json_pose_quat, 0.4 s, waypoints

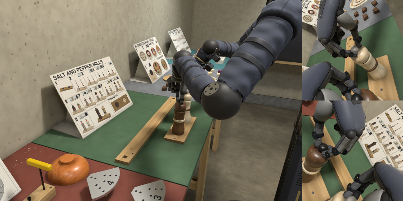R 404 -29 175, -1 0 -100, 80 60 0, 11, tips 13 33 124, 24 56 125, 6 61 125, -10 42 57, -22 41 52. L 398 92 175, 0 1 -100, -42 91 1, 9, tips 21 -34 123, 24 -60 126, 6 -55 124, -10 -41 58, -21 -40 52. Base. Camera 120 1014 579, 38 -84 -39, -91 -41 2
{"right": {"position": [0.404, -0.029, 0.175], "rotation": [0.003, -0.445, -0.896, 0.000], "gripper": 0.011, "thumb": [0.013, 0.033, 0.124], "index": [0.024, 0.056, 0.125], "middle": [0.006, 0.061, 0.125], "ring": [-0.010, 0.042, 0.057], "little": [-0.022, 0.041, 0.052]}, "left": {"position": [0.398, 0.092, 0.175], "rotation": [0.003, -0.216, 0.976, 0.004], "gripper": 0.009, "thumb": [0.021, -0.034, 0.123], "index": [0.024, -0.060, 0.126], "middle": [0.006, -0.055, 0.124], "ring": [-0.010, -0.041, 0.058], "little": [-0.021, -0.040, 0.052]}, "base": [0.000, 0.000, 0.000]}

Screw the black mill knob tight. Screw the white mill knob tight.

{"right": {"position": [0.405, -0.029, 0.173], "rotation": [-0.001, -0.727, -0.687, 0.000], "gripper": 0.000, "thumb": [0.018, 0.043, 0.121], "index": [0.023, 0.052, 0.124], "middle": [0.006, 0.056, 0.123], "ring": [-0.011, 0.042, 0.056], "little": [-0.021, 0.041, 0.052]}, "left": {"position": [0.399, 0.092, 0.174], "rotation": [0.001, 0.133, 0.991, 0.001], "gripper": 0.000, "thumb": [0.011, -0.047, 0.119], "index": [0.022, -0.050, 0.123], "middle": [0.006, -0.053, 0.123], "ring": [-0.010, -0.041, 0.057], "little": [-0.021, -0.041, 0.052]}}
